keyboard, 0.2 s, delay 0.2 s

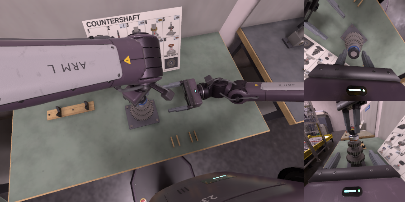R 92 561 222, -98 8 -20, -20 0 98, 90. L -14 502 198, 0 100 0, -60 0 -80, 46. Base. Camera 1577, 4 94 35, 100 -5 0

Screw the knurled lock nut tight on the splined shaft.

L> d1 q22
